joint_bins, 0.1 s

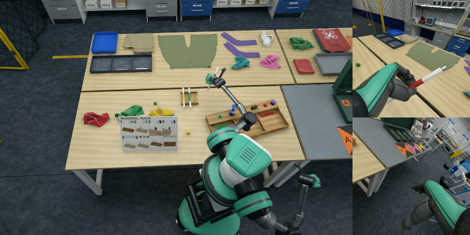R joints 50 37 -25 130 40 -114 45, 451 -168 256, 0 0 -100, 100 0 0, 96, tips 15 -12 123, 21 106 124, 4 106 125, -13 107 122, -28 104 102. L joints 78 16 83 98 -54 -54 33, 251 809 230, 50 45 -74, 68 -74 1, 8, tips 14 -35 124, 23 -57 126, 6 -58 125, -10 -42 56, -22 -42 51. Torso joints 259. Base. Camera -443 -362 1725, 17 51 -84, 95 -31 0

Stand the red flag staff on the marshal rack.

128 128 128 128 128 128 128 255 128 128 128 128 128 128 128 128 128 128 128 128 128 128 128 129 120 129 135 140 133 125 0 128 128 128 128 128 128 128 128 128 128 128 128 128 128 128 128 128 128 128
